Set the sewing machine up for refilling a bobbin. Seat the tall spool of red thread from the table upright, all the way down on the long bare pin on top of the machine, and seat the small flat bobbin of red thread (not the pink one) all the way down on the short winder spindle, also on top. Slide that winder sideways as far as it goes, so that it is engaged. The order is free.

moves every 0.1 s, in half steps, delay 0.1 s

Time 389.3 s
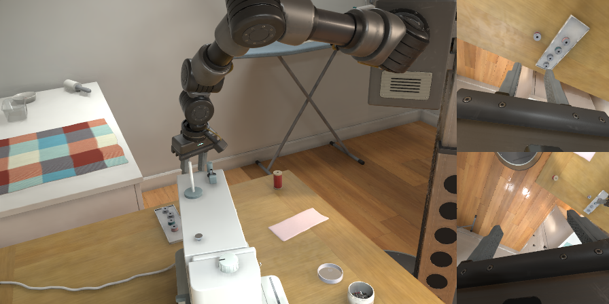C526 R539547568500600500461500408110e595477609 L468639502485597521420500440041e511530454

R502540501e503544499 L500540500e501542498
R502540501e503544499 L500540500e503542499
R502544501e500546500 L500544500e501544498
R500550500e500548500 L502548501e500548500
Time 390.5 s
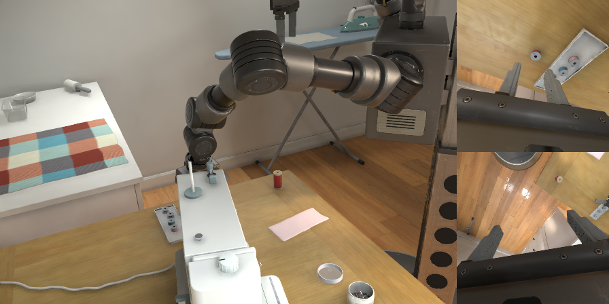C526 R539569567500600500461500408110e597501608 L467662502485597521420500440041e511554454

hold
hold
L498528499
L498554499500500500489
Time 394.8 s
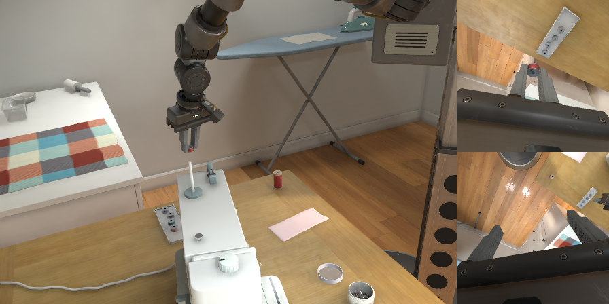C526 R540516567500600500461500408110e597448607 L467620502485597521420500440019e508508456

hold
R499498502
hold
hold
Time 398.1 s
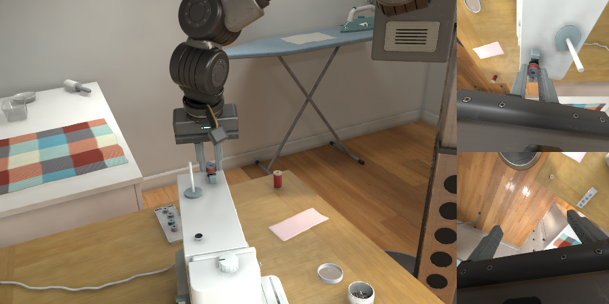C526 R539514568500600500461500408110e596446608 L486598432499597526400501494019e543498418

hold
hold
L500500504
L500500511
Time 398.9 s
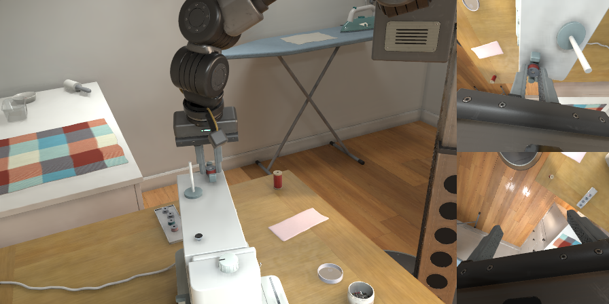C526 R539514567500600500461500408110e596446608 L485599434499597526400501494019e542499418

hold
hold
hold
hold
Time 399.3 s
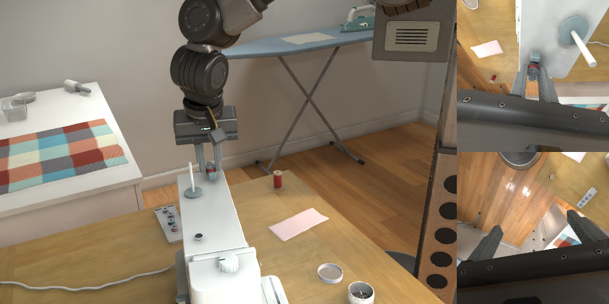C526 R540514567500600500461500408110e596446608 L485599435499597526400500494019e542499418

L501500503500500500515
hold
hold
hold
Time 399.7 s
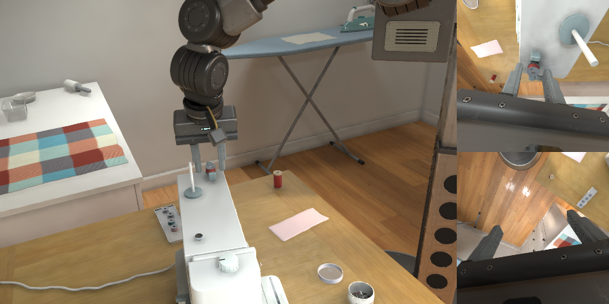C526 R539514568500600500461500408110e596446608 L485599436499597526400500494034e542499418

L500498500
hold
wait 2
L504466511e509474504
L511434524502498501500e523454503
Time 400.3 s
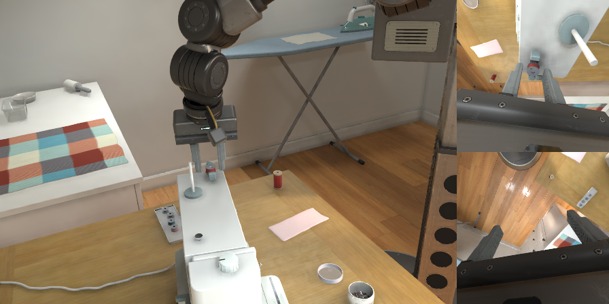C526 R539514567500600500461500408110e596446608 L485599436499597526400500494034e542499418

L523424558505492502500e540454493
L537444590507482503503
L543474612514474504500
L543502617517468505506
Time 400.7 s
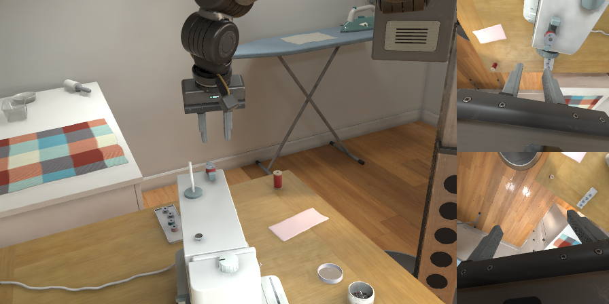C526 R540514568500600500461500408110e596446608 L489587448495596529401499486034e549492417

L540534613520464504500
L536554607520464504500e507562475
L536568603520464504500
L538574597519466506505
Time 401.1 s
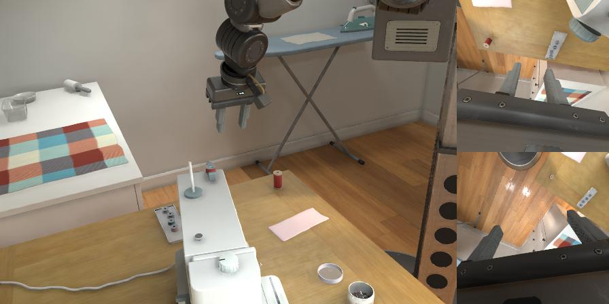C526 R539514567500600500461500408110e596446608 L497594470484591538407499463040e554502411

L542576595515472505500
L548574591512480503503
L552574590505488502500
L554572591
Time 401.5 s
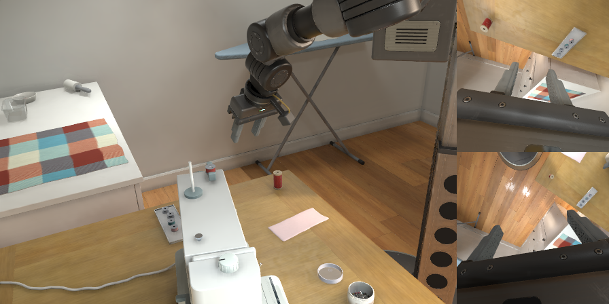C526 R540514568500600500461500408110e596446608 L504608488474587542415500448048e551520409

L557572590
L557568590
L560568594e474652565
L558568593
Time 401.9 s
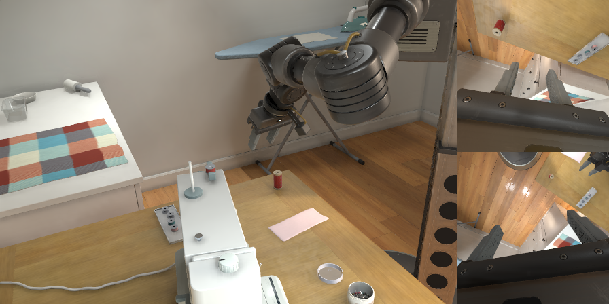C526 R539514567500600500461500408110e596446608 L515622506473587542415500447048e546554414

L557572590
L551578588
L545584583
L538592578
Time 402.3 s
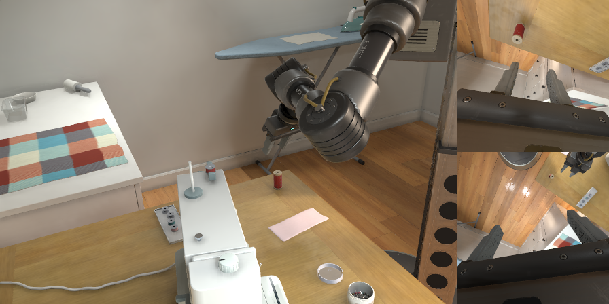C526 R539514568500600500461500408110e596446608 L525636524473587542415500447048e543579430

L526588561500500500500
L512578542
L503548519
hold
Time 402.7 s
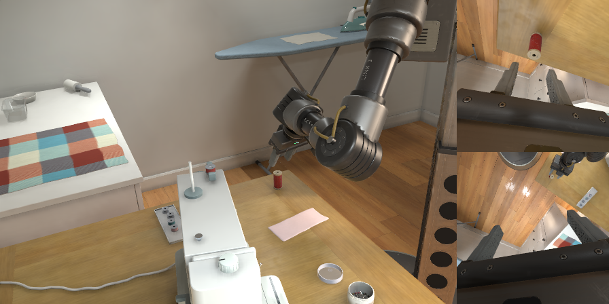C526 R540514568500600500461500408110e596446608 L529652535474587542415500447048e553597440

hold
hold
hold
hold
L497520507
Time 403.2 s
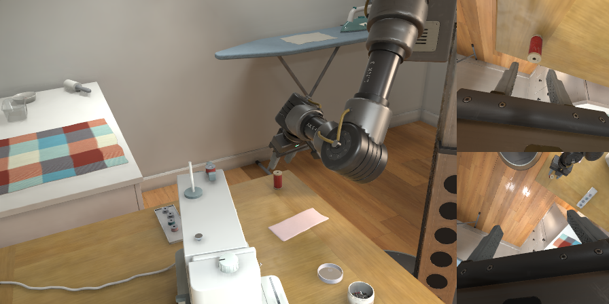C526 R539514567500600500461500408110e596446608 L529653535473587542415500447048e556599441

L494544515
L491564520
L489566519500500500488
L490558518
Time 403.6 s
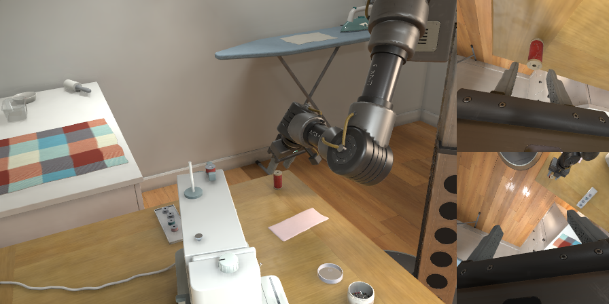C526 R539514567500600500461500408110e596446608 L527660537474587542415500447048e561603443

L494544513
L497524507
hold
hold
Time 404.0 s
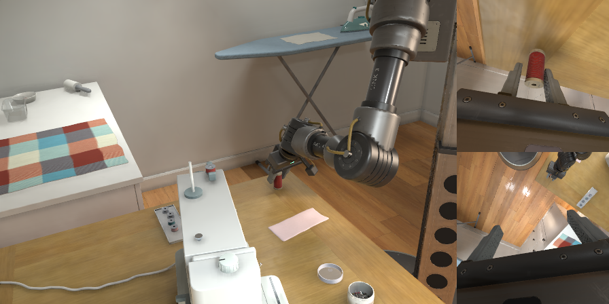C526 R539514568500600500461500408110e596446608 L526668540474587542415500447036e564606446

L500500500500500500485
hold
hold
hold
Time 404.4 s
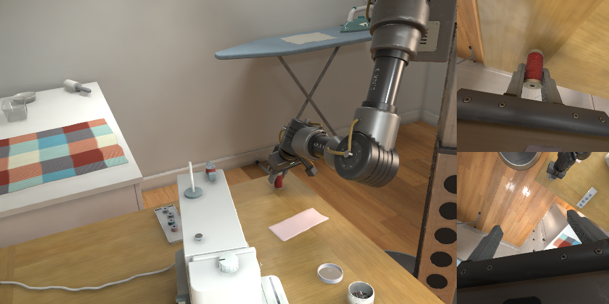C526 R540514568500600500461500408110e596446608 L526669540473587542415500447026e564606446

L500500500500500500495
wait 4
L500464500
L499426502
L498396504
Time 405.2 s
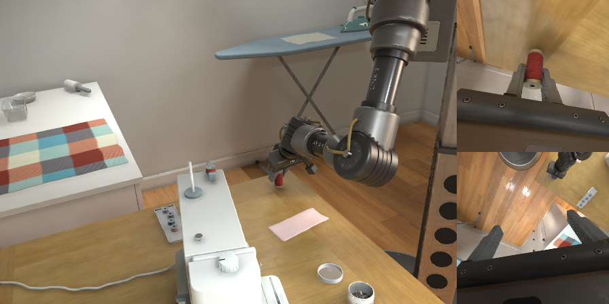C526 R539514568500600500461500408110e596446608 L526665540473587542415500447026e564606446

L499398502
L498432499
hold
hold
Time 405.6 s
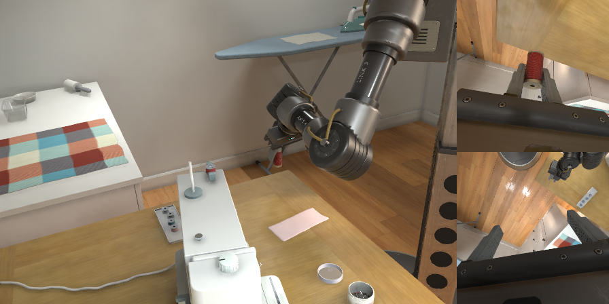C526 R539514568500600500461500408110e596446608 L526649540473587542415500447026e551601447

hold
hold
L486476472500494500500
L473454442500488500500
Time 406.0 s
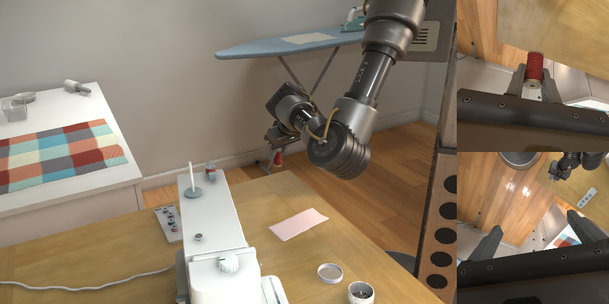C526 R540514567500600500461500408110e596446608 L526649540474587542415500447026e550601448

L461432415500482500500
L459430408500480500500
L454424401500480500500
L455426402500480500500
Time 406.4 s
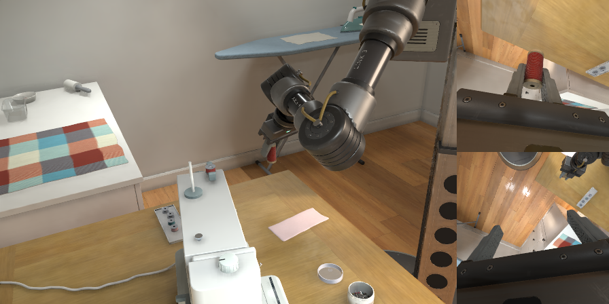C526 R539514567500600500461500408110e596446608 L519636524469587539422500437026e544588437

L455424404500480500500
L456424405500478500500
L455424404500478500500
L455426402500480500500
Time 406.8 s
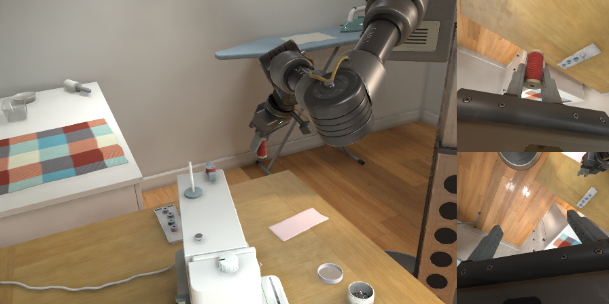C526 R539514568500600500461500408110e596446608 L511622505464587534432500427026e543567422

L456426400500480500500
L455424402500480500500
L458424407500480500500e525276483
L455422408499480502500e535292500
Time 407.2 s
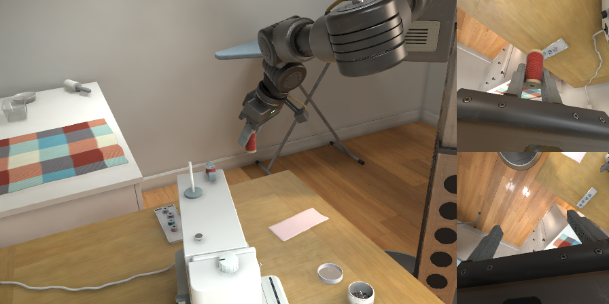C526 R539514567500600500461500408110e596446608 L503608485460587529443500418026e549534409

L455422404501480503500
L454422401501480503500
L456424400500480500500
L457426398500478500500
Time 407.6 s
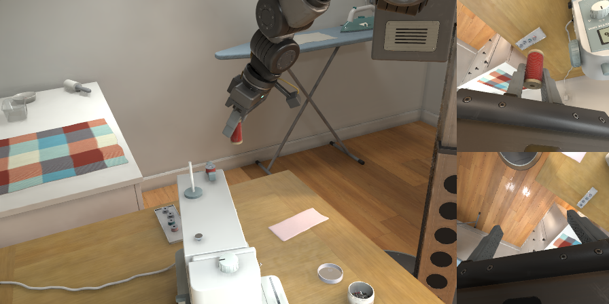C526 R539514568500600500461500408110e596446608 L494593467456586523454500411026e557499411

L455430398500478500500
L455436398500478500500
L452442394500478500500
L452450390500480500500
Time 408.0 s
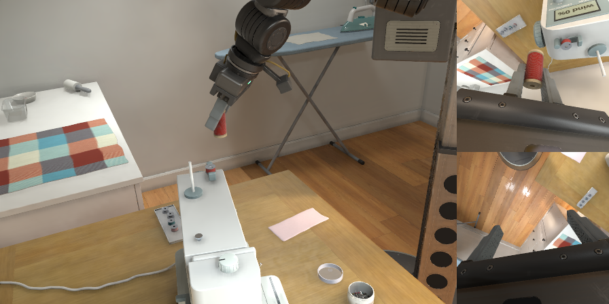C526 R540514567500600500461500408110e596446608 L486580447453587517467501406026e566487412

L449464386498484499500e505488504
L452478390497488501500e492500503
L460494406497492501500e485510500
L469504430
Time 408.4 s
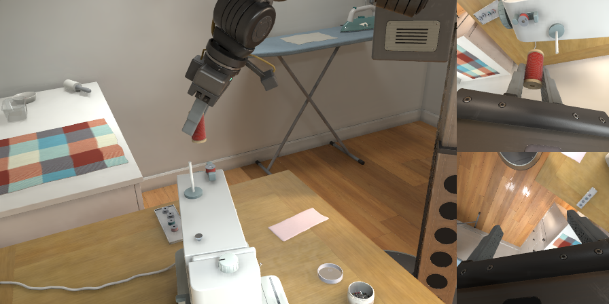C526 R540514567500600500461500408110e596446608 L477574425452587512477500403026e568484413

L482506462
hold
L501500498
hold
